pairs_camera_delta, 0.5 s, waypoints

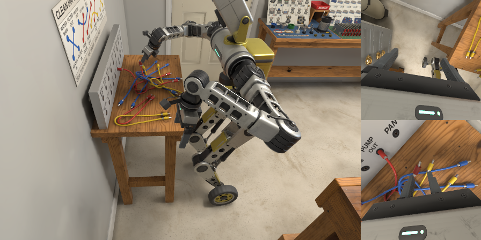R -217 -374 1397, -50 43 76, 48 -59 65, 34. L -1 42 798, -24 73 65, -15 -68 71, 110. Base. Camera 1590, 4 -73 -69

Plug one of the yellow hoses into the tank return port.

R: position x=+28 y=-9 z=+10 rotation rx=-0.2 ry=+5.7 rz=+6.5 grip=-2 | L: position x=+0 y=+0 z=+0 rotation rx=+0.0 ry=+0.3 rz=-0.3 | base forward=+0 left=+0 turn_left=+0.0
